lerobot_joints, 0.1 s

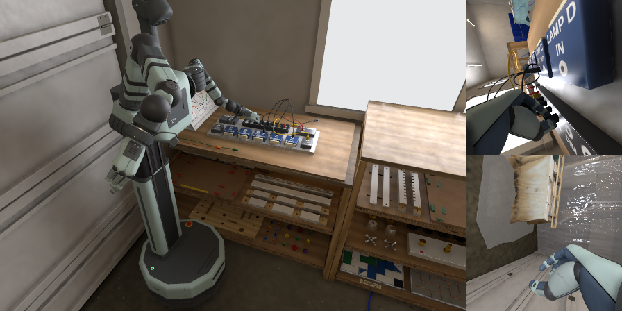R joints 158 -7 -35 98 41 -39 -17, 353 -531 527, -55 -32 -77, 51 -86 0, 11, tips 13 22 104, 13 56 105, 6 37 62, -8 34 55. L joints 96 125 25 103 -30 10 -159, 212 618 77, 19 71 -68, -98 20 -5, 0, tips 13 -31 104, 13 -48 105, 6 -38 53, -8 -37 47. Torso joints 837. Base. Camera 865 -879 996, -39 71 -58, 89 46 -3
{"right_j1.pos": 158.1, "right_j2.pos": -6.5, "right_j3.pos": -35.3, "right_j4.pos": 98.1, "right_j5.pos": 41.1, "right_j6.pos": -38.9, "right_j7.pos": -17.2, "right_grip.pos": 14, "right_thumb_x.pos": 12.8, "right_thumb_y.pos": 22.4, "right_thumb_z.pos": 104.4, "right_index_x.pos": 12.8, "right_index_y.pos": 56.0, "right_index_z.pos": 105.2, "right_middle_x.pos": 5.7, "right_middle_y.pos": 36.6, "right_middle_z.pos": 62.0, "right_ring_x.pos": -8.1, "right_ring_y.pos": 33.7, "right_ring_z.pos": 55.4, "left_j1.pos": 96.0, "left_j2.pos": 124.7, "left_j3.pos": 25.0, "left_j4.pos": 102.6, "left_j5.pos": -29.7, "left_j6.pos": 9.7, "left_j7.pos": -159.2, "left_grip.pos": 0, "left_thumb_x.pos": 13.0, "left_thumb_y.pos": -30.7, "left_thumb_z.pos": 103.7, "left_index_x.pos": 13.4, "left_index_y.pos": -48.1, "left_index_z.pos": 105.2, "left_middle_x.pos": 5.7, "left_middle_y.pos": -37.9, "left_middle_z.pos": 53.1, "left_ring_x.pos": -8.5, "left_ring_y.pos": -36.6, "left_ring_z.pos": 47.0, "t1.pos": 836.6, "forward.pos": 0.0, "left.pos": 0.0, "turn_left.pos": 0.0}

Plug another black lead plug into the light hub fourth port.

{"right_j1.pos": 158.1, "right_j2.pos": -6.7, "right_j3.pos": -35.3, "right_j4.pos": 98.1, "right_j5.pos": 41.2, "right_j6.pos": -39.0, "right_j7.pos": -17.2, "right_grip.pos": 14, "right_thumb_x.pos": 12.6, "right_thumb_y.pos": 22.4, "right_thumb_z.pos": 104.4, "right_index_x.pos": 12.8, "right_index_y.pos": 55.8, "right_index_z.pos": 105.2, "right_middle_x.pos": 5.7, "right_middle_y.pos": 36.6, "right_middle_z.pos": 62.2, "right_ring_x.pos": -8.1, "right_ring_y.pos": 33.7, "right_ring_z.pos": 55.5, "left_j1.pos": 96.9, "left_j2.pos": 124.6, "left_j3.pos": 23.8, "left_j4.pos": 101.6, "left_j5.pos": -29.7, "left_j6.pos": 9.4, "left_j7.pos": -159.1, "left_grip.pos": 0, "left_thumb_x.pos": 19.8, "left_thumb_y.pos": -61.8, "left_thumb_z.pos": 85.9, "left_index_x.pos": 20.8, "left_index_y.pos": -15.6, "left_index_z.pos": 84.8, "left_middle_x.pos": 5.7, "left_middle_y.pos": -37.5, "left_middle_z.pos": 53.0, "left_ring_x.pos": -8.5, "left_ring_y.pos": -35.8, "left_ring_z.pos": 46.5, "t1.pos": 836.7, "forward.pos": 0.1, "left.pos": -0.1, "turn_left.pos": 0.0}
